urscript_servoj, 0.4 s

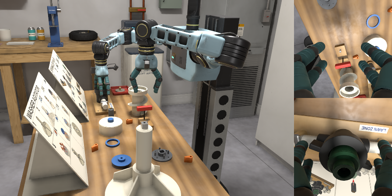R joints 88 35 -92 94 -92 87 143, 494 -120 87, 1 1 -100, -12 99 1, 112, tips 19 -66 131, 19 66 131, -19 66 131, -19 -66 131. L joints 144 75 -125 123 -70 98 31, 370 300 229, 0 -1 -100, 97 -25 0, 59, tips 19 38 131, 19 -38 131, -19 -38 131, -19 38 131. Torso joints 626. Base. Camera 636 1230 568, -26 -89 -37, -96 27 2
servoj([1.5356, 0.6052, -1.6027, 1.6415, -1.6069, 1.5111, 2.4902]) # right
rq_move(0) # right
set_thumb([0.019, -0.066, 0.131]) # right
set_index([0.019, 0.066, 0.131]) # right
set_middle([-0.019, 0.066, 0.131]) # right
set_ring([-0.019, -0.066, 0.131]) # right
servoj([2.5108, 1.3117, -2.1844, 2.1512, -1.2211, 1.7038, 0.5368]) # left
rq_move(120) # left
set_thumb([0.019, 0.038, 0.131]) # left
set_index([0.019, -0.038, 0.131]) # left
set_middle([-0.019, -0.038, 0.131]) # left
set_ring([-0.019, 0.038, 0.131]) # left
set_torso([0.626])
set_base([0.000, 0.000, 0.0000])

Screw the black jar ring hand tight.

servoj([1.5361, 0.6063, -1.6013, 1.6447, -1.6097, 1.5172, 1.6530]) # right
set_thumb([0.019, -0.065, 0.131]) # right
set_middle([-0.019, 0.067, 0.130]) # right
rq_move(119) # left
set_thumb([0.019, 0.037, 0.131]) # left
set_index([0.019, -0.037, 0.131]) # left
set_middle([-0.019, -0.037, 0.131]) # left
set_ring([-0.019, 0.037, 0.131]) # left
